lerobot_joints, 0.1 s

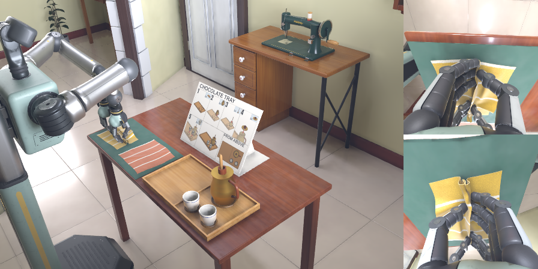R joints 100 -10 -121 90 -54 10 12, 435 116 782, -1 6 -100, -100 3 1, 0, tips 0 -14 146, 23 9 147, 0 4 148, -23 2 146. L joints 101 45 -125 117 -62 -5 -23, 436 234 779, 0 -1 -100, 100 -4 0, 0, tips 0 20 143, 23 6 144, 0 3 145, -23 6 144. Torso joints 678. Base. Camera -234 -1592 1883, 47 70 -53, 80 -60 -8
{"right_j1.pos": 99.8, "right_j2.pos": -9.8, "right_j3.pos": -120.6, "right_j4.pos": 89.5, "right_j5.pos": -54.2, "right_j6.pos": 9.6, "right_j7.pos": 12.1, "right_grip.pos": 0, "right_thumb_x.pos": 0.0, "right_thumb_y.pos": -14.2, "right_thumb_z.pos": 145.8, "right_index_x.pos": 23.0, "right_index_y.pos": 8.5, "right_index_z.pos": 146.6, "right_middle_x.pos": 0.0, "right_middle_y.pos": 3.6, "right_middle_z.pos": 147.6, "right_ring_x.pos": -23.0, "right_ring_y.pos": 2.1, "right_ring_z.pos": 146.3, "left_j1.pos": 100.9, "left_j2.pos": 44.6, "left_j3.pos": -125.2, "left_j4.pos": 117.3, "left_j5.pos": -61.6, "left_j6.pos": -5.0, "left_j7.pos": -23.1, "left_grip.pos": 0, "left_thumb_x.pos": 0.0, "left_thumb_y.pos": 19.9, "left_thumb_z.pos": 142.9, "left_index_x.pos": 23.0, "left_index_y.pos": 6.2, "left_index_z.pos": 143.6, "left_middle_x.pos": 0.0, "left_middle_y.pos": 2.9, "left_middle_z.pos": 144.9, "left_ring_x.pos": -23.0, "left_ring_y.pos": 6.5, "left_ring_z.pos": 143.9, "t1.pos": 678.1, "forward.pos": 0.0, "left.pos": 0.0, "turn_left.pos": 0.0}

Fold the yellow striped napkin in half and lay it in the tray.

{"right_j1.pos": 99.4, "right_j2.pos": -9.8, "right_j3.pos": -120.9, "right_j4.pos": 89.3, "right_j5.pos": -53.9, "right_j6.pos": 9.7, "right_j7.pos": 11.8, "right_grip.pos": 0, "right_thumb_x.pos": 0.0, "right_thumb_y.pos": -13.2, "right_thumb_z.pos": 144.7, "right_index_x.pos": 23.0, "right_index_y.pos": 4.2, "right_index_z.pos": 146.5, "right_middle_x.pos": 0.0, "right_middle_y.pos": 0.6, "right_middle_z.pos": 146.2, "right_ring_x.pos": -23.0, "right_ring_y.pos": -0.2, "right_ring_z.pos": 146.0, "left_j1.pos": 100.5, "left_j2.pos": 44.4, "left_j3.pos": -125.4, "left_j4.pos": 116.7, "left_j5.pos": -61.4, "left_j6.pos": -4.8, "left_j7.pos": -23.4, "left_grip.pos": 0, "left_thumb_x.pos": 0.0, "left_thumb_y.pos": 16.6, "left_thumb_z.pos": 141.6, "left_index_x.pos": 23.0, "left_index_y.pos": 6.2, "left_index_z.pos": 143.7, "left_middle_x.pos": 0.0, "left_middle_y.pos": 6.3, "left_middle_z.pos": 143.9, "left_ring_x.pos": -23.0, "left_ring_y.pos": 6.6, "left_ring_z.pos": 144.0, "t1.pos": 677.5, "forward.pos": 0.0, "left.pos": 0.1, "turn_left.pos": 0.0}
